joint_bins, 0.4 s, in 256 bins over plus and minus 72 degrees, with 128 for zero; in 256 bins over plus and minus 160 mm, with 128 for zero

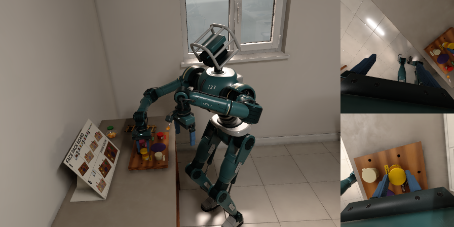R joints 71 27 -76 84 -106 79 -4, 537 -79 86, 12 20 -97, 85 -52 0, 45. L joints 116 52 -93 88 106 -108 39, 470 299 351, 0 0 -100, 0 -100 0, 110. Torso joints 376. Base. Camera 990 1153 1017, -42 -78 -47, -85 51 -9

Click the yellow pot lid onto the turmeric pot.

127 126 127 127 126 127 129 81 128 128 128 128 128 128 128 255 128 128 128 128
